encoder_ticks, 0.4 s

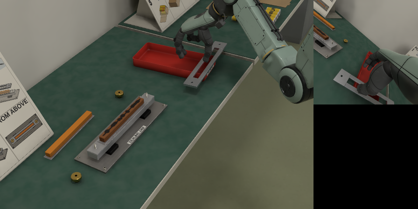R joints 17 13 105 22 -87 -33, 616 -67 958, 0 0 -100, 93 36 0, 63, tips 19 15 149, 31 97 150, 8 97 150, -13 48 80. Torso joints 740. Camera -263 871 1737, 60 -52 -61, -68 -74 -4
2239,2191,3239,2294,1063,1673,63,19,15,149,31,97,150,8,97,150,-13,48,80,740

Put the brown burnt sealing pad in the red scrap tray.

2134,2156,3286,2236,1084,1775,55,19,21,148,31,92,150,8,93,149,-14,49,79,740
